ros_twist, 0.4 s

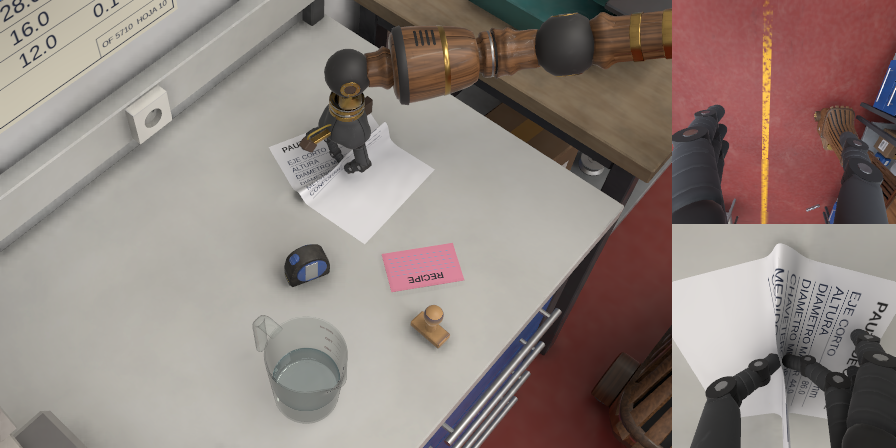R 430 -777 21, 0 1 -100, -9 -100 -1, 0, tips 0 -12 141, 23 81 144, 0 5 141, -23 82 143. L 508 688 473, 0 0 -100, 0 -100 0, 126, tips 0 76 145, 23 -74 147, 0 -74 147, -23 -74 147. Camera 1192 -163 1310, -42 -35 -84, -66 75 2

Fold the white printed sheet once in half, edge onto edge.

right_twist: {linear: {x: 0.000, y: -0.001, z: 0.014}, angular: {x: 0.00, y: 0.00, z: 0.00}}
right_gripper: {position: 0.000}
right_thumb: {thumb_x: 0.000, thumb_y: 0.010, thumb_z: -0.001}
right_index: {index_x: 0.000, index_y: -0.004, index_z: 0.000}
right_middle: {middle_x: 0.000, middle_y: -0.009, middle_z: -0.003}
right_ring: {ring_x: 0.000, ring_y: -0.006, ring_z: 0.005}
left_twist: {linear: {x: 0.000, y: 0.000, z: 0.000}, angular: {x: 0.00, y: 0.00, z: 0.00}}
left_gripper: {position: 0.126}
left_thumb: {thumb_x: 0.000, thumb_y: 0.000, thumb_z: 0.000}
left_index: {index_x: 0.000, index_y: 0.000, index_z: 0.000}
left_middle: {middle_x: 0.000, middle_y: 0.000, middle_z: 0.000}
left_ring: {ring_x: 0.000, ring_y: 0.000, ring_z: 0.000}
